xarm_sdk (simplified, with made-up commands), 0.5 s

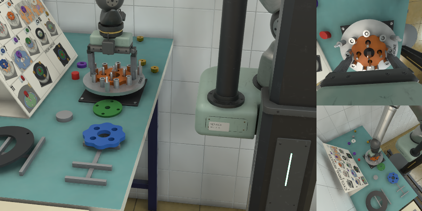R 114 470 60, 0 0 -100, -1 -100 0, 107. Camera -1028 182 614, 86 12 -49, 14 -99 1
arm.set_servo_cartesian([114.3, 470.5, 60.2, -180.0, 0.0, -0.4])
arm.set_gripper_position(830)

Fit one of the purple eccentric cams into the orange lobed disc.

arm.set_servo_cartesian([131.9, 477.9, 118.9, -179.8, -0.1, 2.1])
arm.set_gripper_position(714)
